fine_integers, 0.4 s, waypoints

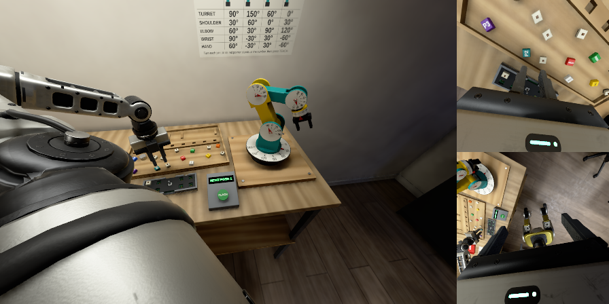R 402 -40 536, 0 0 -100, 0 -100 0, 110. L 196 519 70, 0 0 -100, 97 -23 0, 25. Base. Head 45 43. Camera 99 59 482, 52 52 -68, 71 -71 0
40192,-4049,53583,-31406,0,-19,11000,19596,51873,7028,24656,19454,-40,2545,0,0,0,7845,7511

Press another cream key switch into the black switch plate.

40164,-4061,53593,-31404,-5,-12,11000,22063,52856,6200,23346,21003,-29,2546,-10,0,1,7839,7509
